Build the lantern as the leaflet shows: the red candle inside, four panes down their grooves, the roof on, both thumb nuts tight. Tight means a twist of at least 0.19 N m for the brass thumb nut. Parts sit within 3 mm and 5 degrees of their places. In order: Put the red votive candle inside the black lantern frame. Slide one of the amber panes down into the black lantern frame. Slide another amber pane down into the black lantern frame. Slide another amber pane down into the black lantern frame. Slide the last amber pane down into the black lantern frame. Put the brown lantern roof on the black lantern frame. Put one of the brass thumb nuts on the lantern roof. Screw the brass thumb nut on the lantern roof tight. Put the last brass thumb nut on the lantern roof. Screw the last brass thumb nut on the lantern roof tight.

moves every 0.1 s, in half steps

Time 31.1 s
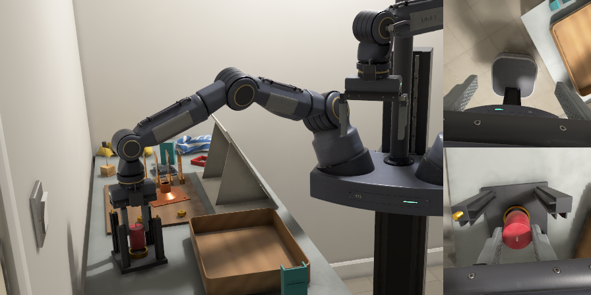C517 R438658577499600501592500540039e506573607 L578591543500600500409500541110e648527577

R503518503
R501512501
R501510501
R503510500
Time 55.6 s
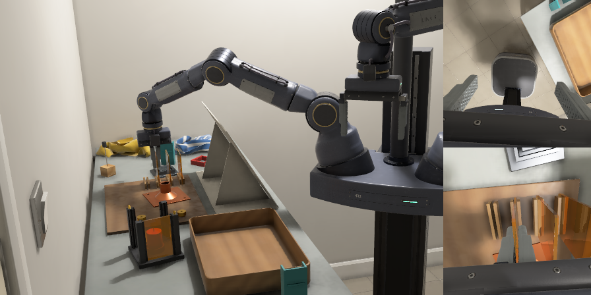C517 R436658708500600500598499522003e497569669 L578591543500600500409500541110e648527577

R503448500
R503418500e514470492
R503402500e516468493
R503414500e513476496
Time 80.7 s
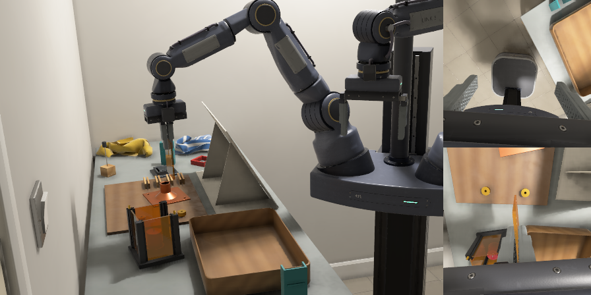C517 R457619626500600501594500534003e526532650 L578591543500600500409500541110e648527577

R504500364500494500500
R504500367500494500500e475526432
R504500373
R505502385499496501500
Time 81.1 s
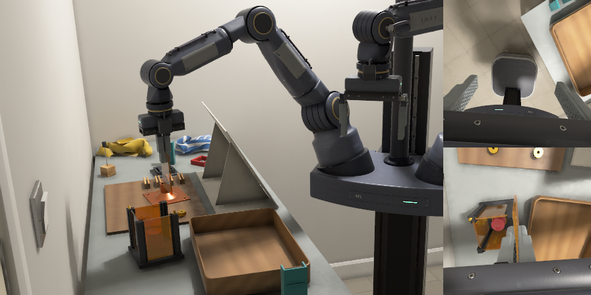C517 R457619598500600501593500537003e521537637 L578591543500600500409500541110e648527577

R505514417
R505522451
R502516482
hold
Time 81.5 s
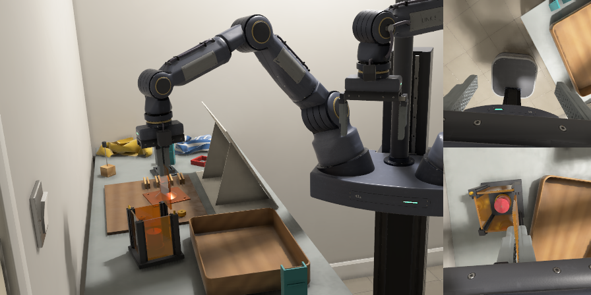C517 R458623585500600501592500539003e519542629 L578591543500600500409500541110e648527577

hold
hold
hold
R507498507
R510498510
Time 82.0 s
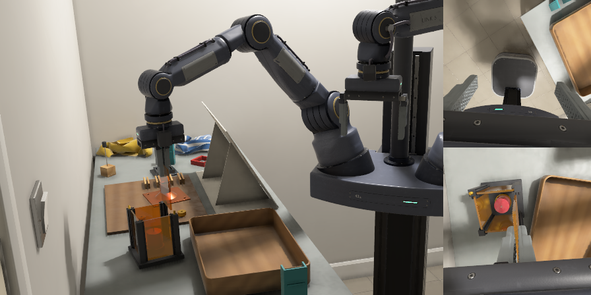C517 R458623586500600501592500538003e519542630 L578591543500600500409500541110e648527577

R508498509
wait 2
R503498500
R503500500499498499500
R503506500
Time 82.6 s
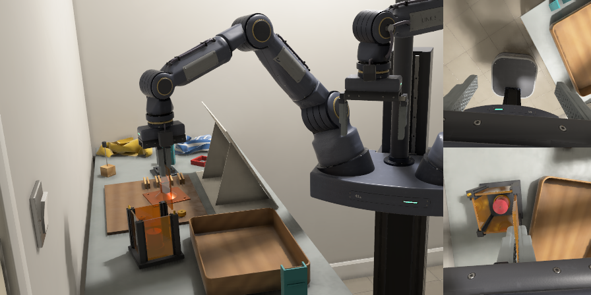C517 R458623586500600500592500539003e519541630 L578591543500600500409500541110e648527577

R504512501
R504518501
R504522501
R504534501
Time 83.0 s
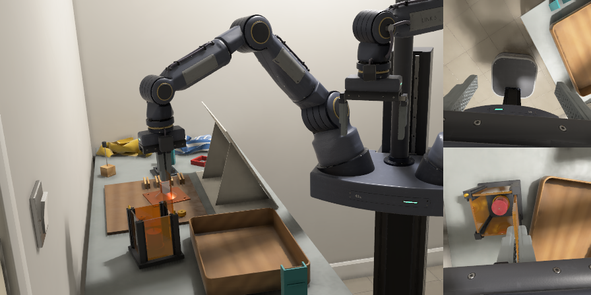C517 R458627586500600500592500539003e518542630 L578591543500600500409500541110e648527577

R504546501
R503558500500500500500
R504566501
R504568501
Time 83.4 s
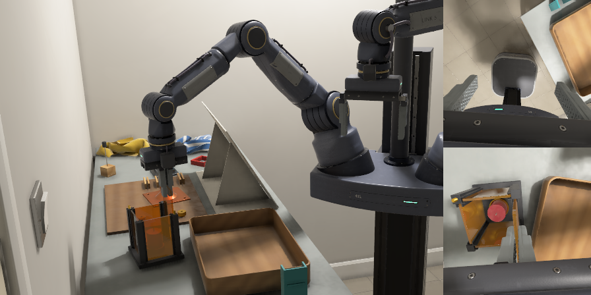C517 R458639586500600500592500539003e515545628 L578591543500600500409500541110e648527577

R504564501
R504552501
R504540501
R504526501
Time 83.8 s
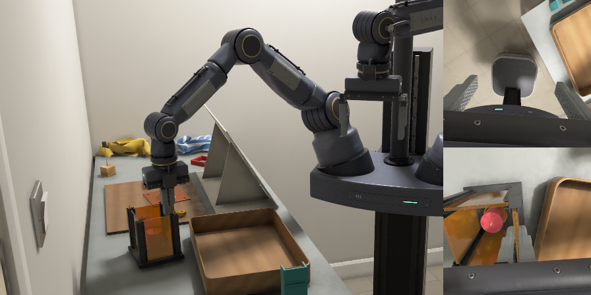C517 R458651586500600500592500539003e512550625 L578591543500600500409500541110e648527577

R504516501
R504506501
hold
hold
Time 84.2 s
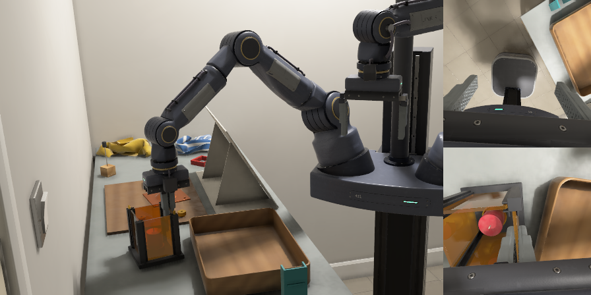C517 R458653586500600500592500539003e512551625 L578591543500600500409500541110e648527577

R504502501500500500514
hold
hold
hold
hold
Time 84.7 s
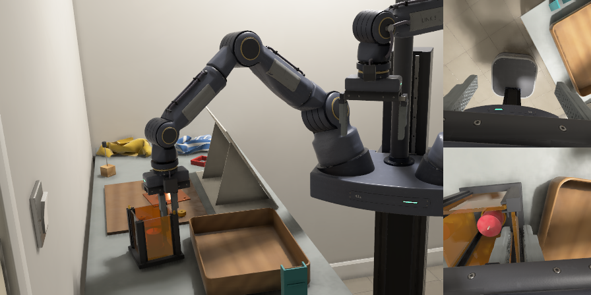C517 R459654586500600500592500539017e512551625 L578591543500600500409500541110e648527577

hold
R501496501
hold
hold
hold
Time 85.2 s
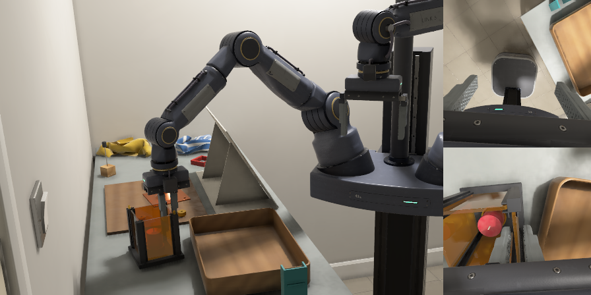C517 R459653586500600500592500539017e512551625 L578591543500600500409500541110e648527577

R503474500
R501450504500500500537
R500436520
R497442542
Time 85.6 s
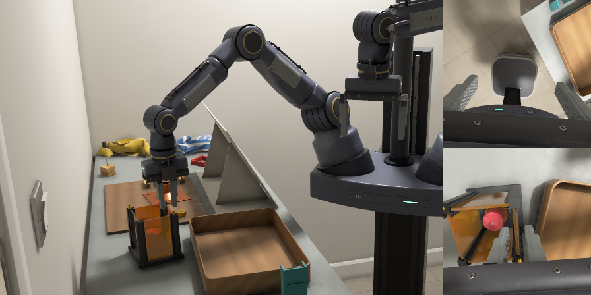C517 R458644589500600500592500539029e514547627 L578591543500600500409500541110e648527577

R492460578
R488482607
R486494623500498500500
R485496624
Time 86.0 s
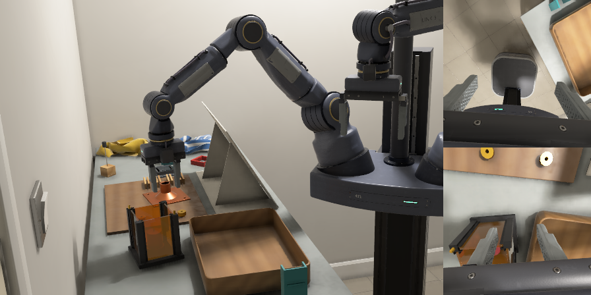C517 R455641611500600500592500540054e516542638 L578591543500600500409500541110e648527577

R488498627
R488498627
R485496627
R485496630
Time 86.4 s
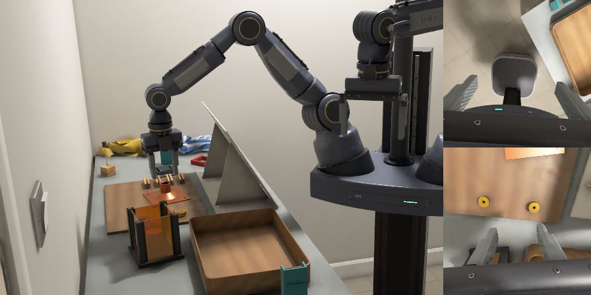C517 R451641637500600500592500540054e516540649 L578591543500600500409500541110e648527577

R485498630501498501500
R486504626
R488512624
R486526623
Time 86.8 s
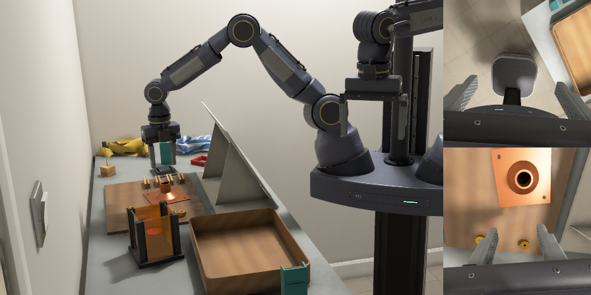C517 R448642659500600500591500541054e515541656 L578591543500600500409500541110e648527577

R488546605500498500500
R491562579
R498560547
R500548523
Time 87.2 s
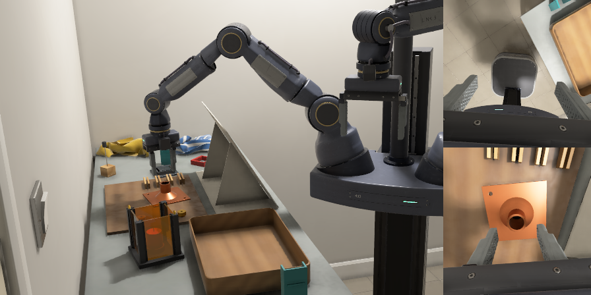C517 R446655677500600500591500542054e508549662 L578591543500600500409500541110e648527577

R503524506
hold
hold
hold
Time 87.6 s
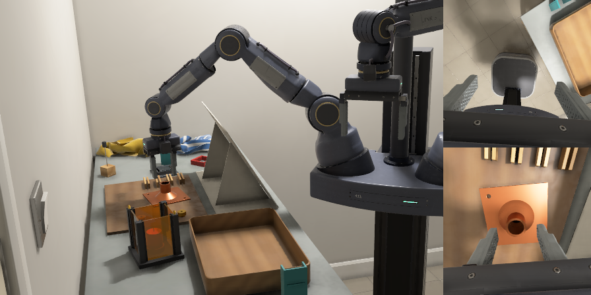C517 R446657677500600500591500542054e507551663 L578591543500600500409500541110e648527577

R501516496
R501532493e483518489
R503544494501500499500e480524489
R503542497
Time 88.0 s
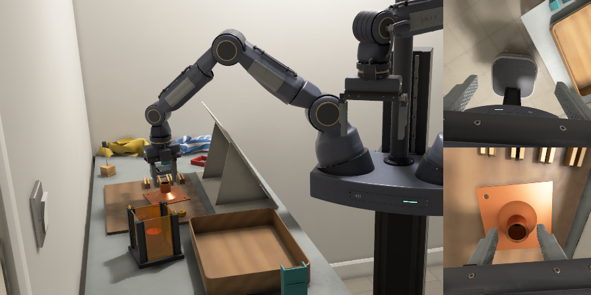C517 R446664676500600501591499542054e504554661 L578591543500600500409500541110e648527577

R503534500
R504526501
hold
R503504500
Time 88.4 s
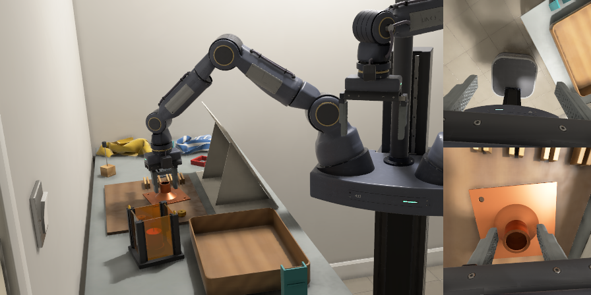C517 R446668676501600501591499542054e502557661 L578591543500600500409500541110e648527577

hold
R503498500500502500460
R503498500500502500460
R503498500500500500460
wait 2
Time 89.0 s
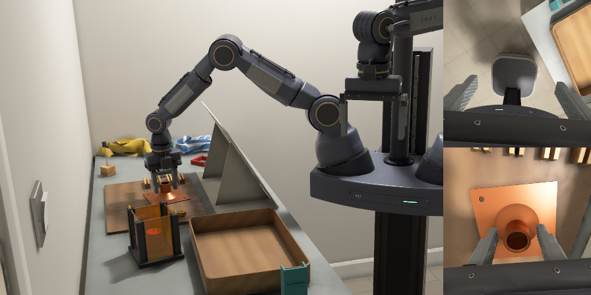C517 R446669676501600501591499541054e502557661 L578591543500600500409500541110e648527577

hold
hold
R503496503499500501460
R503498503
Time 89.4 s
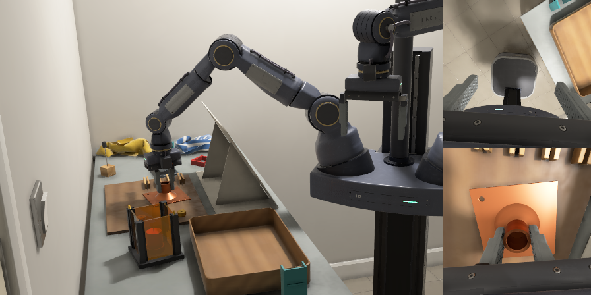C517 R446669676500600500591500541034e502557661 L578591543500600500409500541110e648527577

hold
R501486499
R501468499
R501444501
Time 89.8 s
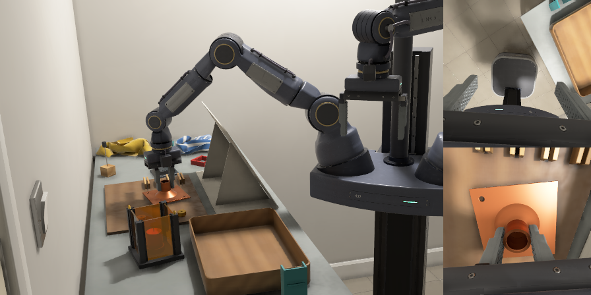C517 R446666676500600500591500541034e503555661 L578591543500600500409500541110e648527577

R504426501
R501426501
R501440501
R501462501
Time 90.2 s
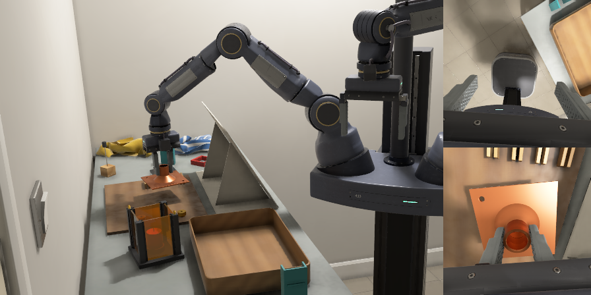C517 R446653676500600500591500541034e508549661 L578591543500600500409500541110e648527577

R503482500
hold
hold
hold
R501472496
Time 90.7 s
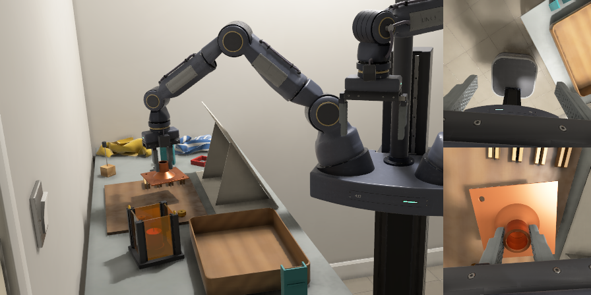C517 R446651676500600500591500541034e509548661 L578591543500600500409500541110e648527577

R503446486
R502424459501500501500
R503422429
R504438398500502500500
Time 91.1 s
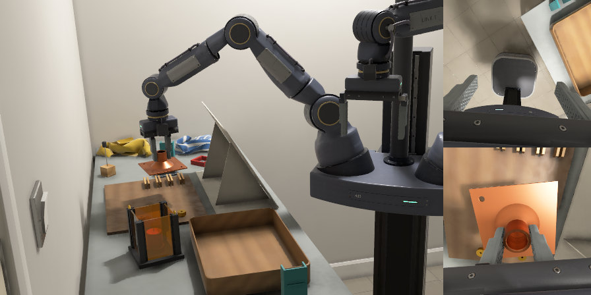C517 R446638668500600501591500541034e514542658 L578591543500600500409500541110e648527577

R504462378
R504484370
R504492367
R505496369
